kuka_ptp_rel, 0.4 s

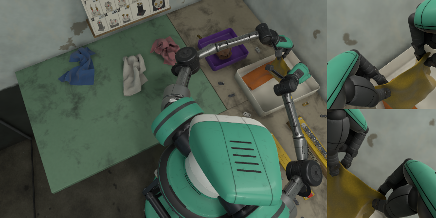R joints 75 4 -67 77 8 -68 70, 658 111 1026, 46 15 -87, 88 1 47, 0, tips 14 35 125, 17 51 125, 7 45 62, -10 43 56, -22 41 51. L joints 78 44 -58 77 75 -57 7, 674 202 1027, 12 -19 -97, -92 35 -18, 0, tips 15 -38 125, 19 -53 126, 6 -45 63, -10 -43 56, -22 -42 51. Torso joints 257. Base. Camera -185 -25 2042, 23 31 -92, 80 -60 0

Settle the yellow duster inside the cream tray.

R: PTP_REL {A1 0.11, A2 0.01, A3 0.19, A4 0.04, A5 0.14, A6 -0.11, A7 -0.20}
L: PTP_REL {A1 0.42, A2 -0.22, A3 -0.11, A4 -0.10, A5 -0.56, A6 -0.64, A7 0.87}
L: GRIP(0.3)
